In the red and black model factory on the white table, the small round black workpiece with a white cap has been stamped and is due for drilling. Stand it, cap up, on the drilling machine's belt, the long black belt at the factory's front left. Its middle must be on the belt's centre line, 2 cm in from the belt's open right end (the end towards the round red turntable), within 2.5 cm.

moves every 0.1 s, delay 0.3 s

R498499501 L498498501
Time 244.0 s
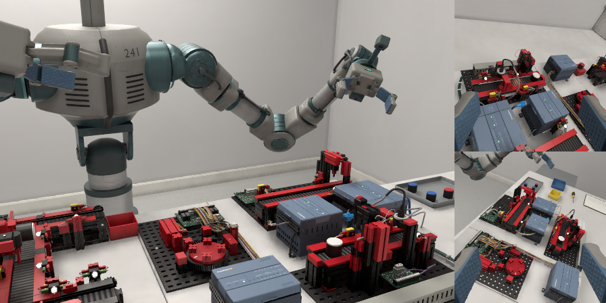C517 R455513386575531559566474430096e367551389 L572536464479529406405471512096e538576550

hold
L499499500
R499499500e501498502 L499499500e498497500
Re500496503 Le496495500
R498499501e498495504 L498499501e494495500
Re498495504 Le494495500
Re498494505 Le493493500
Re498492506 Le492491500
Re497491506 Le491490500
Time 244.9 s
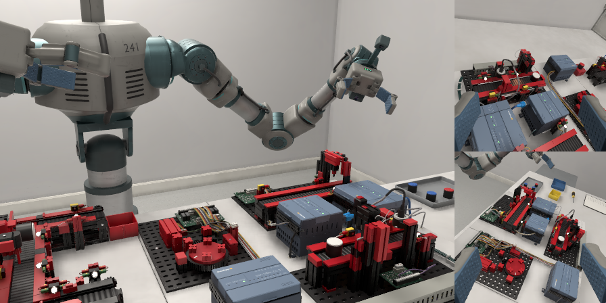C517 R455513386575531559566474430096e365549391 L572537464479529406405471512096e535575551

Re497491507 L498499501e491489500
Re497490507 Le490488500
Re497489507 Le490487500
Re497489507 Le490487500
Re497489507 Le491487500
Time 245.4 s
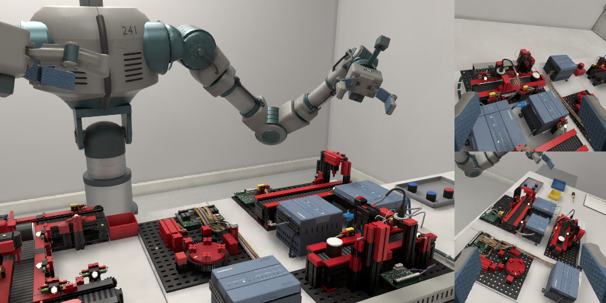C517 R455513386575531559566474430096e363544394 L572537464479529406405471512096e530569551

R498499501e497489506 Le491487500
Re498489506 Le492486500
Re498489506 L498498501e492486499
Re499488506 Le492486499
R499498501e499488506 Le492485499
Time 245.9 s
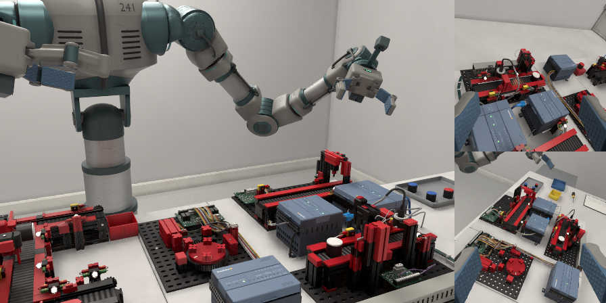C517 R455513386575531559566474430096e361538398 L572537464479529406405471512096e525562551

Re499487506 L498498500e492485499
Re499488505 Le493485498
R498499501e499490505 Le495488498
Re500492503 Le496490499
R498498501e500493502 Le497492499
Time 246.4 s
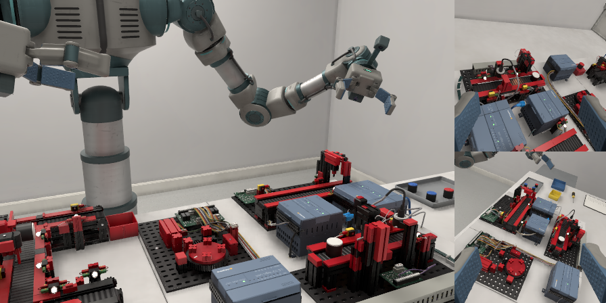C517 R455513386575531559566474430096e360532401 L572537464479528406405471512096e520555551

Re501494502 L499497501e498493499
Le499495499
hold
hold
hold
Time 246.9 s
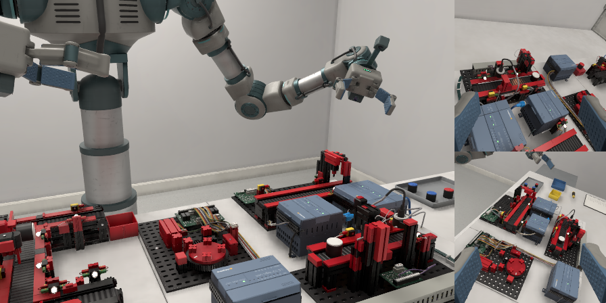C517 R455513386575531559566474430096e359528403 L572537464479529406405471512096e518551551

hold
R508503503500502500500
R519509505501504501500
R528515507501506502500
R533518508502509503494
R537522510502511504500
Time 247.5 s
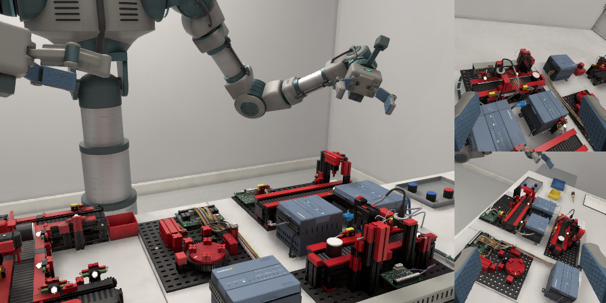C517 R457515387575531558565474429096e361530404 L572537464480529406405471512096e518551551

R539525511502513504488
R540526511503515504500
R540527510503516505493
R539528510503516505500
R539528510503517505493
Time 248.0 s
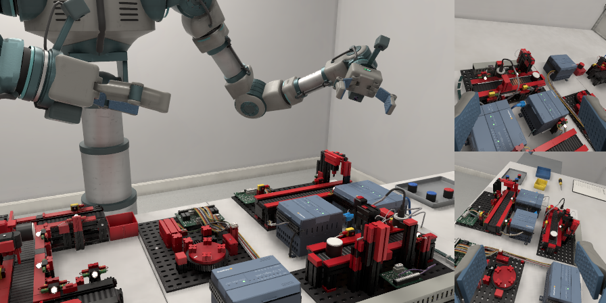C517 R477527391583534545552482417083e369536408 L572537464480529406405471512096e518551551

R538528510503517505500
R538528510503517505493
R538529509502516505500
R538530508502516505493
R537530508503515505500
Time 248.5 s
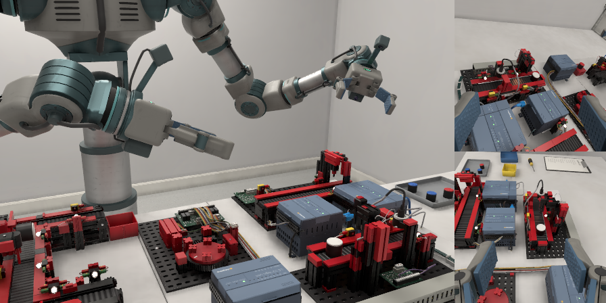C517 R499543396589541522528492404067e380542414 L572537464480529406405471512096e518551551

R536530508503514505494
R534528507502513504500e541509535
R531527506501511503500e540506536
R526524504501509503500
R521520502500506502500
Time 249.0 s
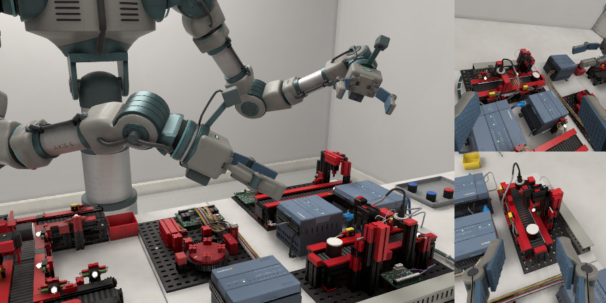C517 R521560401588548502503498400050e399546427 L572537464480529406405471512096e518551551

R516515500500504501500
R511511500
R505506500
hold
hold
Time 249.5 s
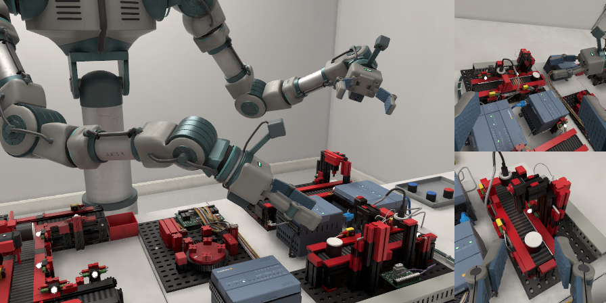C517 R534572402586551493492500400049e412545435 L572537464480529406405471512096e517550551

hold
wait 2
R498497501
R498496501
hold
hold
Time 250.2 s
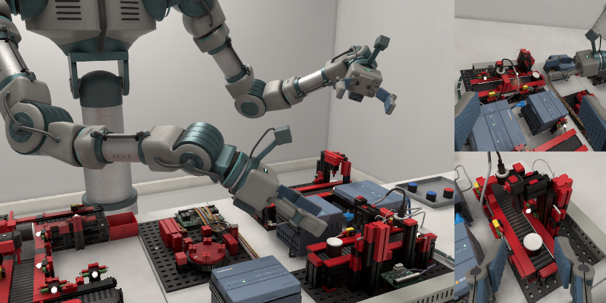C517 R535573402585551492491500400049e413544435 L572537464479529406405471512096e517550551

R502503499500500500495
R507509498
R511512498
R512513498
R510513499
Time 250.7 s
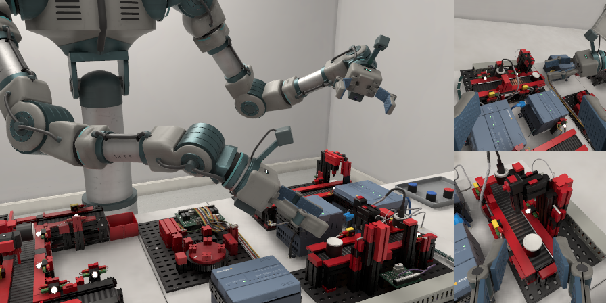C517 R536575402585552492491500400045e415543435 L572536464480529406405471512096e517550551

R508510499
R505507499
R502503499
R500501501
hold
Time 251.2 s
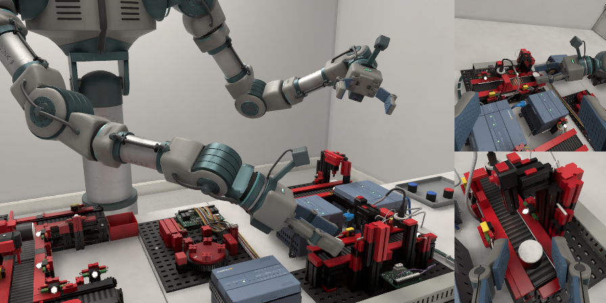C517 R542582400585551493491500400044e423536436 L572537464480529406405471512096e517550551

hold
R498497501500500500470
hold
hold
hold
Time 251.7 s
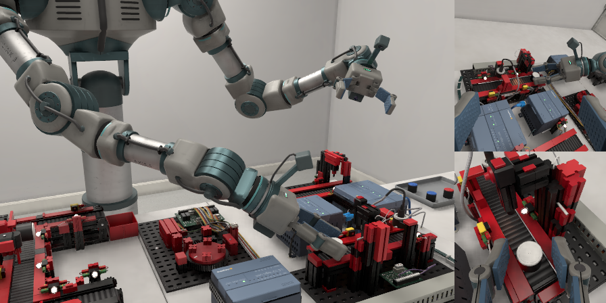C517 R543583401585552493491500400044e425535436 L572537464479529406405471512096e517550551

hold
hold
hold
hold
hold
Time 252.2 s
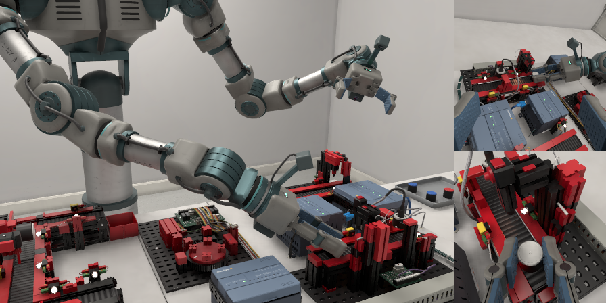C517 R543583401585552493491500400024e425535436 L572537464479529406405471512096e517550551

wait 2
R497497502
hold
R498497501
hold
R497496501
R494489501
R490480503500499499500e487509494
R487473512500497499500e480514494
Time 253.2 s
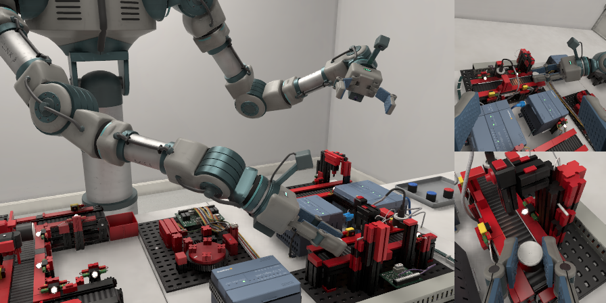C517 R543583401585552493491500400024e424536436 L572537464479529406405471512096e517550551

R483471522500494500500
R481475535500491500500
R482480546500489499500
R483488551500488499500e482514507
R483493552500488500500e485511506
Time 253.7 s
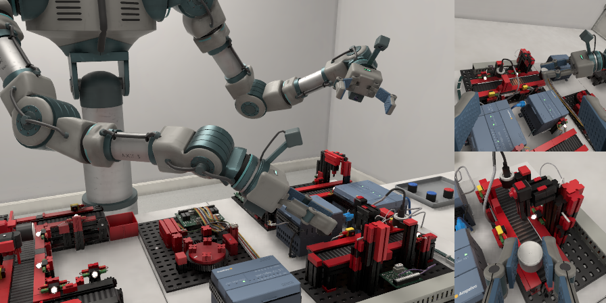C517 R537571406586552497496500400024e412545435 L572537464479529406405471512096e517551551

R483498553501489500500e486512510
R484502553501490500500e488514516
R486506549e491517529
R487510542e493517535
R490513534
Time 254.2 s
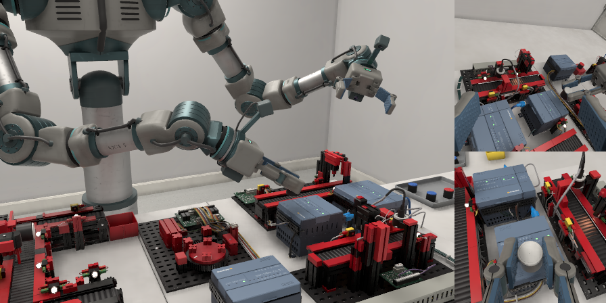C517 R528568433585551513515500401024e402553441 L572537464479529406405471512096e517550551

R492516525
R495516514
R497514506
R498508503 L498498500
hold
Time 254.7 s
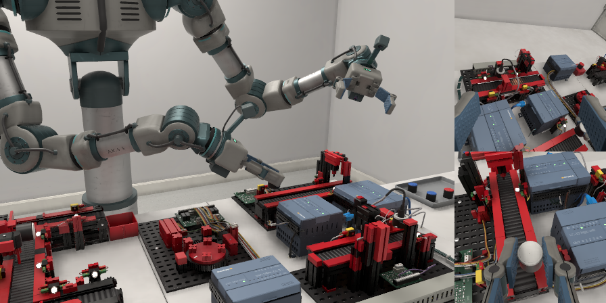C517 R523575452584551516519500402024e398560454 L572537464479529406405471512096e518551551

hold
hold
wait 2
R499499499
hold
hold
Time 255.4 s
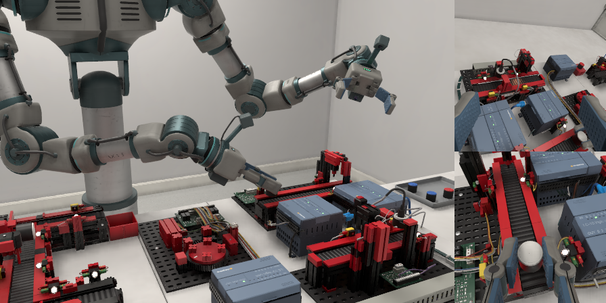C517 R522579452584551516519500402024e397560455 L572537464479529406405471512096e517551551

hold
R499502501
R499506502
R499507502
R499507501
R498506500
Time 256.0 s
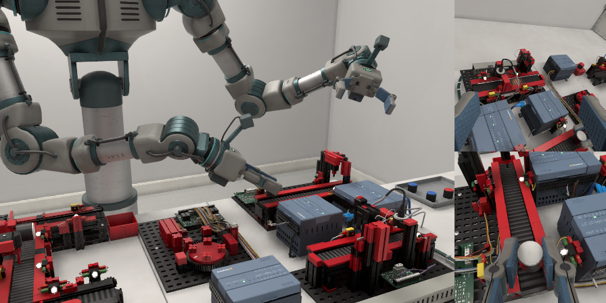C517 R523580452584552516519500402024e397560455 L572537464479529406405471512096e517551551

R498503500
hold
R499500501
hold
hold
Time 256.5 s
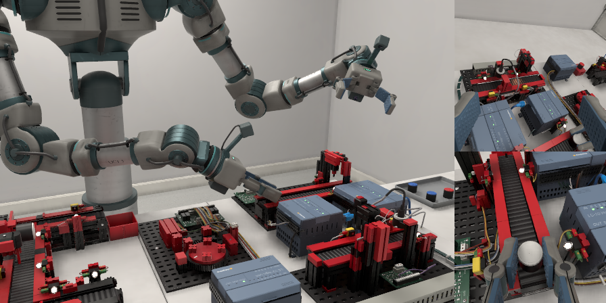C517 R523583452584551516519500402024e397560455 L572536464479529406405471512096e517551551

R499498500
hold
hold
hold
R499498501500500500514
R499498501500500500511
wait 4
R498496500
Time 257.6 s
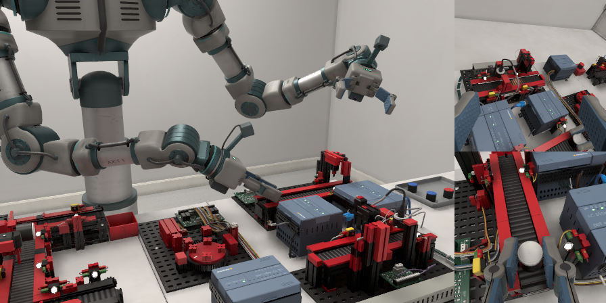C517 R523583452584552516519500402033e397560455 L572536464479529406405471512096e517551551

R496489500500499500500
R493481500500498500520
R491474499500497500500
R489470498500497501538
R488469498500497501500
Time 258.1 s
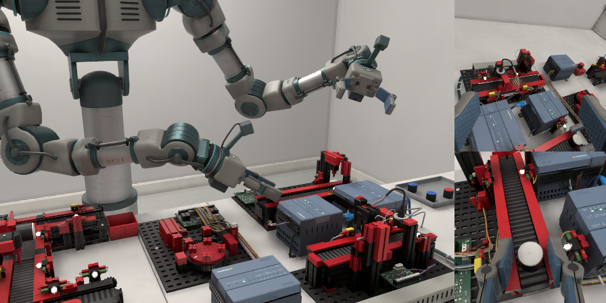C517 R522581452584552517520500402036e397560454 L572537464479529406405471512096e517551551

R488472499500497501526
R489476500e502499499
R492482499500498500500e504500505
R496490500
hold
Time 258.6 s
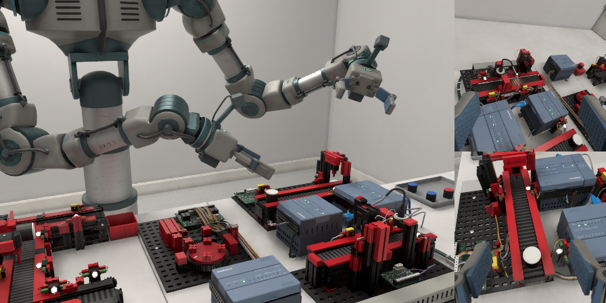C517 R516566451582553521525500403090e395560451 L572536464479529406405471512096e517551551

hold
hold
hold
hold
hold
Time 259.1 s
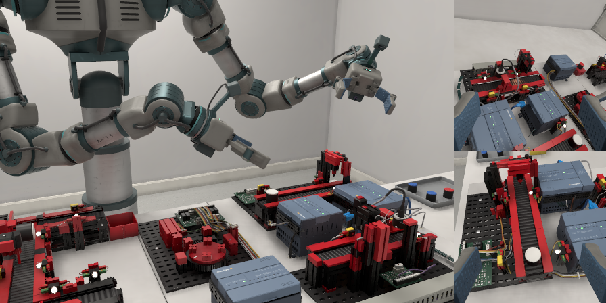C517 R515563451582553522526500403096e396560452 L572537464479529406405471512096e517551551

hold
hold
hold
hold
hold
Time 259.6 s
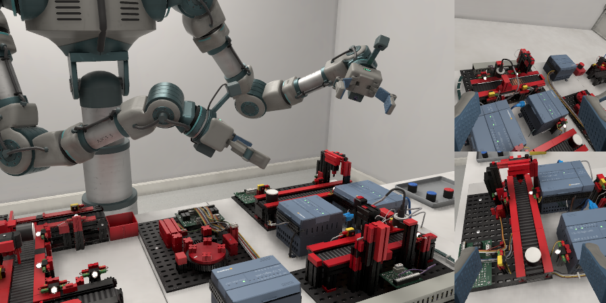C517 R515563451582553522526500403096e396560452 L572537464479529406405471512096e517551551

done
